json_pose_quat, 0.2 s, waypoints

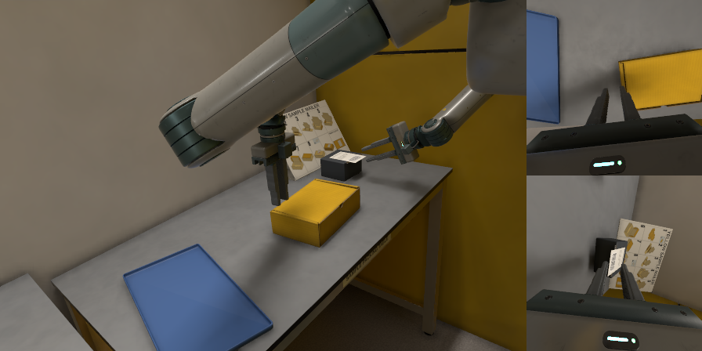R 616 -327 105, 90 7 -42, 42 4 91, 30. L 556 152 142, -1 0 -100, 20 -98 0, 27. Base. Camera -135 725 584, 74 -56 -38, -64 -76 -12
{"right": {"position": [0.616, -0.327, 0.105], "rotation": [0.364, 0.571, 0.621, 0.394], "gripper": 0.030}, "left": {"position": [0.556, 0.152, 0.142], "rotation": [0.000, -0.995, -0.099, 0.004], "gripper": 0.027}, "base": [0.000, 0.000, 0.000]}

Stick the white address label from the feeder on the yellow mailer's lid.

{"right": {"position": [0.640, -0.332, 0.088], "rotation": [0.378, 0.562, 0.609, 0.412]}, "left": {"position": [0.556, 0.151, 0.142]}}
